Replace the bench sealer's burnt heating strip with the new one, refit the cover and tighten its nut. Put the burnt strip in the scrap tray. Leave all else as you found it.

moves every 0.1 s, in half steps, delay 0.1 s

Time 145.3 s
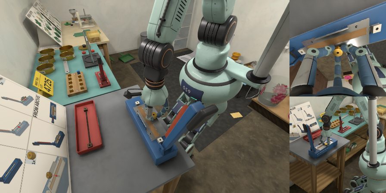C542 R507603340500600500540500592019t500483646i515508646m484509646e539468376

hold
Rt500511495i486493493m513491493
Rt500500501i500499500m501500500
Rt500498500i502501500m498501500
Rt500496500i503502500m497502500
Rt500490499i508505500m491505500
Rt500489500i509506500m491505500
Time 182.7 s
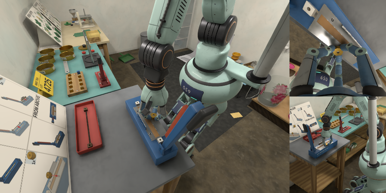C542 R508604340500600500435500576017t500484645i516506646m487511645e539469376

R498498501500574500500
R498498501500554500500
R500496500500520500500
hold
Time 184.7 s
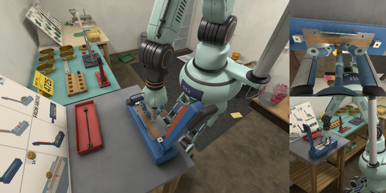C542 R507604340499600500504500600017t500484645i515503645m488514645e539468376

Rt502539469i450486448
R503496501500502500500t502539468i450487447m535461449
R503496501500504500500t502539468m535460449
R504496503500516500500t503539469
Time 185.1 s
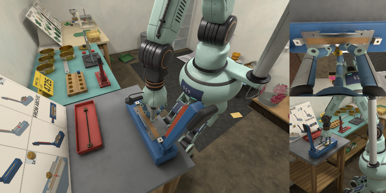C542 R507604340500600500509500600017t500484645i515503645m489514645e539469376

R504496503500528500500t503539468i449488447
R504496500500532500500t503539468i449489448m534459448
R504496500500532500500t503539468
R505496502500522500500t503539468i449490448
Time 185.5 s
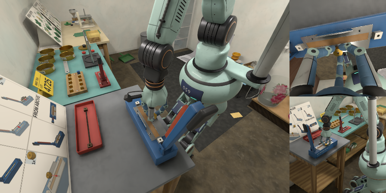C542 R507604340500600500527500596017t500485645i516502645m490516644e539469376

Rt503539468
R504496503t503539469i448492448m532457448
Rt503538469
Rt502531479i452488454m533462454
Rt501512494i477494488m518483487
Rt500499500i501500500m499500500
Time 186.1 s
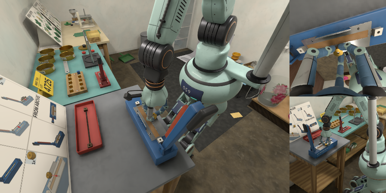C542 R507604340499600500533501594017t500485645i516501645m491516644e539469376

Rt500497500i502503500m497502500
Rt500496499i503504499m495502500
Rt500490500i509510500m488503501
Rt500488501i508513501m487499502
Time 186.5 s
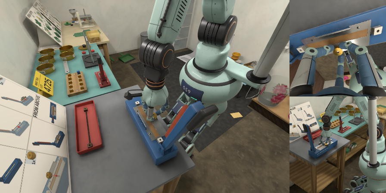C542 R508604340500600500534500594025t500480645i520501645m489518644e540468376

Rt500493501i505512501m489497502
R500500500500498500500t500498501i501506501m494496501
R500500500500484500500i499502501
R500500500500468500500
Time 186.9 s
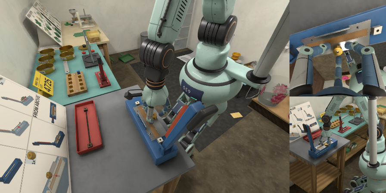C542 R508604340500600500533500594042t500470646i526514646m476516646e540468376

R500500500502446499500i499500500
R500500500502428499500m499500500
R499500498500424500500
R500500500498422501500
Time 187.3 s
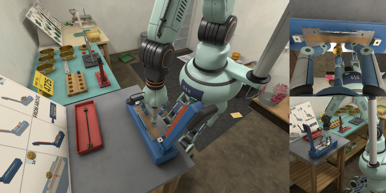C542 R508604340500600501495499600042t500471647i525515647m476515646e539468376

R500500500500420500500
R500500500500424500500
R500500500500454500500
R500500500
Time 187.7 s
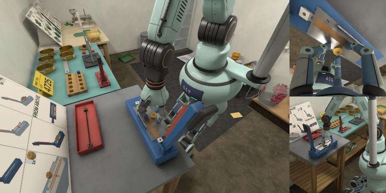C542 R508604340500600500440500580042t500471647i525515646m475515646e540468376

hold
Rt500505500i496498500m504498500
R500500500500500500500
Rt500505500i496498500m504498500
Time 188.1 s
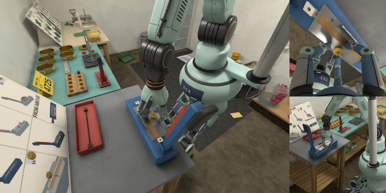C542 R508604340500600500435500576041t500472647i525514646m475515646e540468376

Rt500505500i496498500m504497500
Rt500505500i496498500
Rt500505500i496498500m504497500
Rt500505500i496497500m504498500
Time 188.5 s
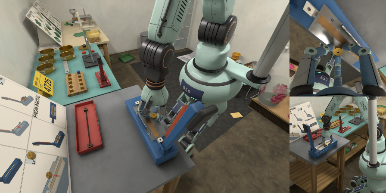C542 R508604340500600500435500576029t500479647i520512647m480511646e540468376

Rt500505500i496497500m504498500
Rt500500499i500499500m504498500
Rt500509495i489494494m511494494
Rt500526484i469482476m531482477
Rt500539471i456475455m543475455
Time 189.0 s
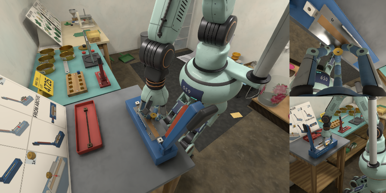C542 R508604340500600500435500576022t500482646i517510647m484510647e540468376

Rt500541467i454474449m544474449
hold
hold
R498498501500520500500
R498498501500540500500m542473450
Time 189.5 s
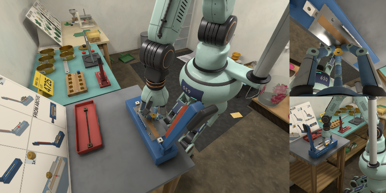C542 R508604340500600500435500576018t500484645i516508645m486510645e539468376

R497496499500546500500
R497496499500542500500i452479449m539470452
R496496500500528500500
R498496501i451483451m537466452
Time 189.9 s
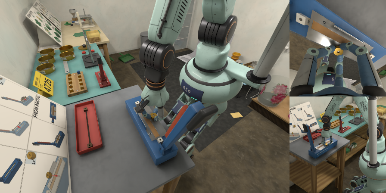C542 R508604340500600500461500592018t500484645i518503645m490514644e539469376

hold
Ri451485451m536465451
R498496501500504500500t501538470i452487454m535465454
R498496501500524500500t501539468i451486451m536464451
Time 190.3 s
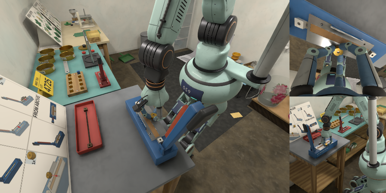C542 R508604340500600500465500594018t500484645i517502644m490514644e539469376

R498496501501544502500t501539468i451487451m536463450
R499496503501554502500t501539468i451488452
R499496503500552500500t501539468i451490453m534461449
R499496503500532500500t501539468i450492453m533459448
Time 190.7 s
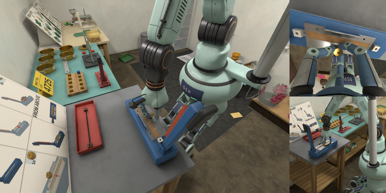C542 R508604340500600500492500600018t500485645i517499644m492516644e539469376

R498496505500512500500t502538468i450496455m532458449
Rt502538468i453500459
Rt502538468i454501460m533456448
Rt501531478i458497464m534461453
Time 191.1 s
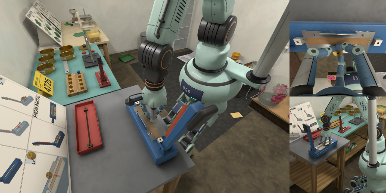C542 R507604340500600500506500600016t500486644i514494642m491517644e539469376

Rt500512494i483497491m518482487
Rt500499500i501500500m499500500
Rt500497500i502502500m497502500
Rt500496499i503505500m495502500
Rt500490500i511514502m488503501
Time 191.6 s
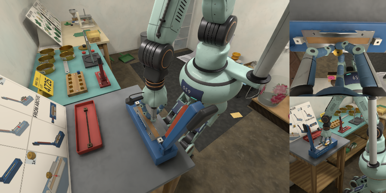C542 R508604340500600500506500600022t500482645i517493642m490518645e539468376

R503500501t500488501i511521504m487498502
Rt500492502i511521504m490497502
R500500500500498500500t500498501i503511502m494496501
R500502500500486500500i499503501
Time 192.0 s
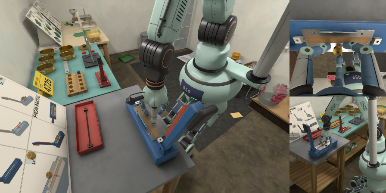C542 R508604340500600500506500600042t500471646i527512646m478517646e540468376

R500502500500466500500
R500500500500436500500i498499500m499499500
R500500500500412500500
R500500500500402500500
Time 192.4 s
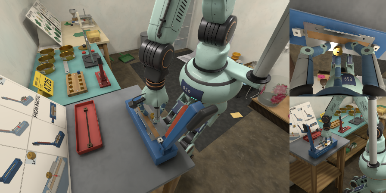C542 R508604340500600500478500598042t500471646i526515646m475515647e539468376

R500500500500400500500
R500500500500400500500i499500500
R500500500500404500500
R500500500500440500500
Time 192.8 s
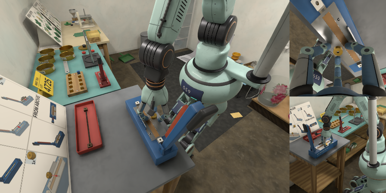C542 R508604340500600500417500556042t500471646i526515646m475514647e539468376

hold
hold
Rt500504500i497498500m504498500
hold
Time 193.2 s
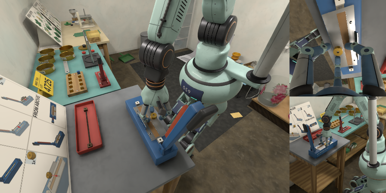C542 R508604340500600500405500532042t500471646i525515646m475514647e539468376

Rt500504500i497498500m504498500
Rt500504500i496498500m504498500
Rt500504500i497498500m504498500
Rt500504500i496498500m504498500
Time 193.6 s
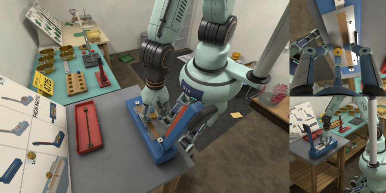C542 R508604340500600500405500532031t500477646i521512646m480512647e539468376

Rt500504500i496498500m504497500
Rt500504500i496498500m504497500
Rt500504500i496498500m504497500
Rt500499500i500499500m501499499
Rt500507496i490494495m511494494
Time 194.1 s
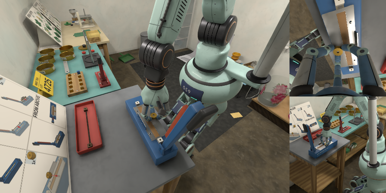C542 R508604340500600500405500532023t500481647i517510647m483510647e539468376

Rt500515492i481489488m520488487
Rt500521489i474485483m527485482
Rt500514494i482490490m519489489
Ri482490490m519488489
Rt500513494i483491491m517489490
hold
R500498500500502500500
R500500500500516500500
R500500500500534500500t500514493i481491489m519488489
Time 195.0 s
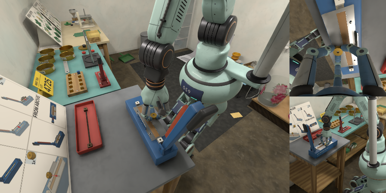C542 R508604340500600500405500533020t500483646i516509646m485509646e539468376

R500500500500540500500t500516492i478490487m520485487
R500500500500538500500t500518490i475490485m522483484
R500500500500524500500t500519490i473491484m523482484
Ri472492484m522481483
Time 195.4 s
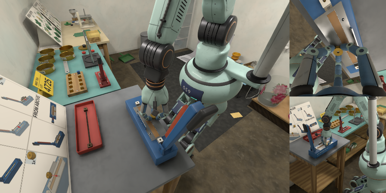C542 R508604340500600500418500557020t500483646i518506646m486511646e539468376

Ri472493484
hold
R500498500500504500500
R500498500500520500500i471494484
R498500501500538500500
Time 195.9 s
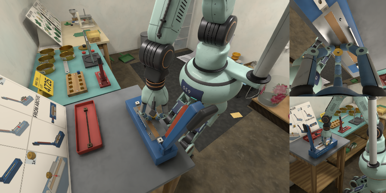C542 R508604340500600500420500560019t500483645i518506645m485510646e539468376

R498500501500546500500
R500498500500544500500i472493484m521480484
R500498500500526500500
Ri471495484m519477484
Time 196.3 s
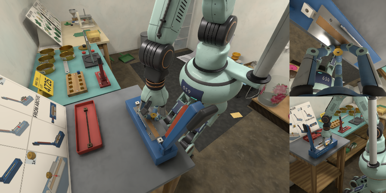C542 R508604340500600500442500581019t500483645i517507645m487512646e539468376

hold
Ri470496484m518476484
R498500501500506500500
R498500501500522500500i470497483m518475483
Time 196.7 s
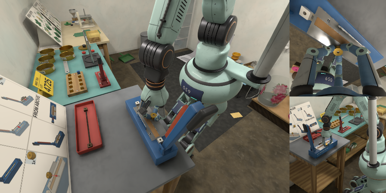C542 R508604340500600500444500583019t500483646i517506645m487512646e539468376

R500498500500538500500
R501500502500546500500t501519489i471499484m518473482
R504500503500546500500
R504500503500530500500t501519489i472500485m517470482
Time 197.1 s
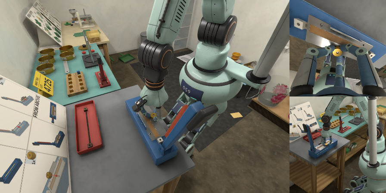C542 R507604340500600500469500595019t500482646i513510645m488513646e539469376

Rt501521489i480490488m514471483
R500498496t501522489i497485497m513472484
Rt500523487i512490507m520489487
R496500502500502500500t500517491i509492505m510503498
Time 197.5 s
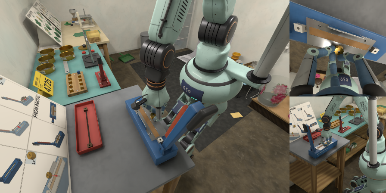C542 R508604340500600500477500597015t500484645i490513635m490488637e540468376

R496496502500514500500t500506497i503498501m502502500
R494492501500526500500t500498500i501500499m496502501
R494486501500530500500t500496500i502501499m495503501
R496482502500530500500t500502499i498498498m500501500
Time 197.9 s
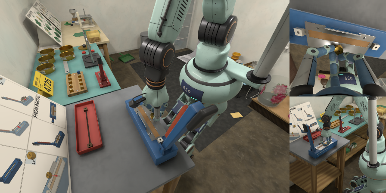C542 R508603340500600500490500599016t500482646i492513635m489489639e540468376

R499480503500530500500t500502499i500500499m499501500
R500480500501528502500t500495500i510503504m494507503
R500478500501524502500t500480501i529508509m482520506
R500478500500518500500i532510510m480521506
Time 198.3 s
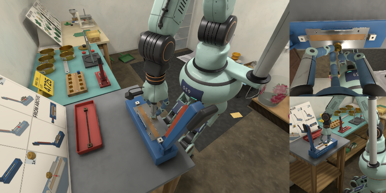C542 R508598340499600500512500599018t500480645i496514636m485494640e542466379

R500486500500510500500t500487501i528506508m485519505
Ri518501504m493512502
Rt500498500i511498502m497507501
Rt500499500m499504500
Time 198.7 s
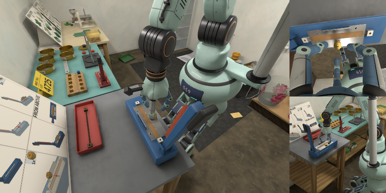C542 R508596340499600500518500598055t500463647i528520646m468516646e544465381

hold
hold
Ri501500500
R499502498
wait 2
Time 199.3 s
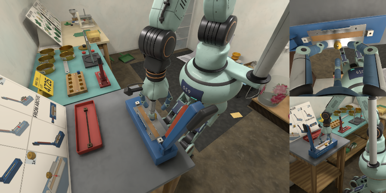C542 R508596340499600500518500598059t500462647i532519646m467518646e543465380

hold
R502480504t500495500i505503500m495503500
R502458508t500494500i506503500
R503452510t500491500i508505500m492505500
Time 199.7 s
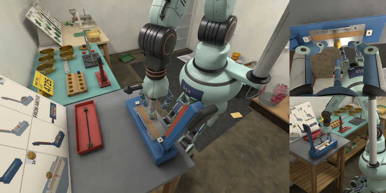C542 R508593341499600500518500598063t500460647i534520646m466520646e544464381

R503454510t500495500i505503500m495503500
R503458514t500491500i508504500m492505500
R504460520t500495500i505503500m495503500
R506462524t500491500i508505500m492505500
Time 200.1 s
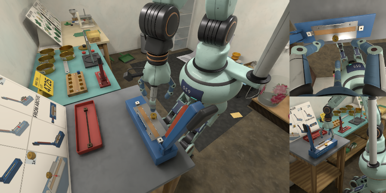C542 R509583343499600500518500598081t500451647i542524646m458524646e550460388

R507462526t500495500i504503500m495503500
R506464524t500491500i508505500m492505500
R504464525t500495500i505502500m496503500
R505466527t500492500i507504500m493504500
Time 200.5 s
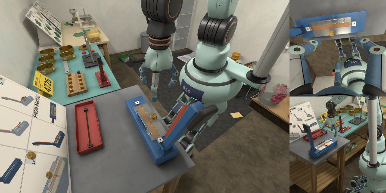C542 R510575349499600500518500598099t500442647i549529647m450529647e557457395

R505470527t500496500i504502500m496502500
R508470527t500493500i506504500m493504500
R508470527t500497500i503502500m497502500
R506470528t500493500i506504500m494504500
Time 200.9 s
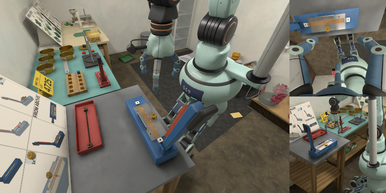C542 R511568355499600500518500598113t500435647i556532647m444532647e564455402

R505472527
R504484516i504502500m496502500
R500496504
hold
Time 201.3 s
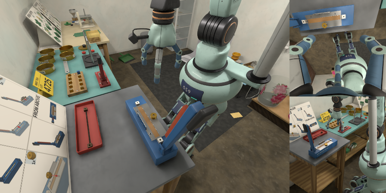C542 R513563360499600500518500598124t500430647i560535647m439535647e569454407

R500500500
hold
hold
hold
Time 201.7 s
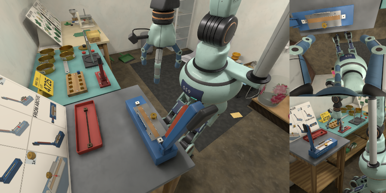C542 R512563360499600500518500598125t500430647i561535647m439535647e569454406

hold
hold
hold
hold
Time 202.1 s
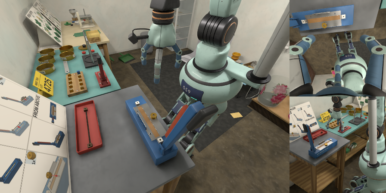C542 R512563360499600500518500598125t500430647i561535647m439535647e569454406

hold
hold
hold
hold
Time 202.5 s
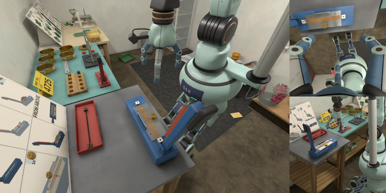C542 R512563360499600500518500598125t500430647i561535647m439535647e569454406

done
